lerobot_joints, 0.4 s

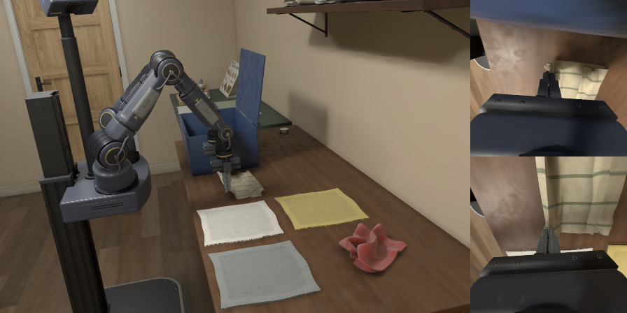R joints -24 50 -21 100 -6 35 -76, 475 -132 55, 0 0 -100, 100 1 0, 2. L joints -30 54 -20 97 -5 37 112, 472 70 56, -1 0 -100, 100 1 -1, 1. Torso joints 545. Base. Camera 247 -1635 711, 17 93 -33, 98 -20 -8
{"right_j1.pos": -23.8, "right_j2.pos": 50.3, "right_j3.pos": -21.4, "right_j4.pos": 100.0, "right_j5.pos": -6.0, "right_j6.pos": 35.2, "right_j7.pos": -76.2, "right_grip.pos": 2, "left_j1.pos": -30.0, "left_j2.pos": 54.0, "left_j3.pos": -19.7, "left_j4.pos": 96.9, "left_j5.pos": -5.0, "left_j6.pos": 37.2, "left_j7.pos": 111.9, "left_grip.pos": 1, "t1.pos": 544.9, "forward.pos": 0.0, "left.pos": 0.0, "turn_left.pos": 0.0}

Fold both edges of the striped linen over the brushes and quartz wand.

{"right_j1.pos": -23.3, "right_j2.pos": 49.9, "right_j3.pos": -21.1, "right_j4.pos": 94.3, "right_j5.pos": -6.1, "right_j6.pos": 40.8, "right_j7.pos": -76.5, "right_grip.pos": 1, "left_j1.pos": -29.1, "left_j2.pos": 53.8, "left_j3.pos": -19.6, "left_j4.pos": 90.7, "left_j5.pos": -4.8, "left_j6.pos": 43.3, "left_j7.pos": 110.6, "left_grip.pos": 0, "t1.pos": 544.9, "forward.pos": 0.0, "left.pos": 0.0, "turn_left.pos": 0.0}
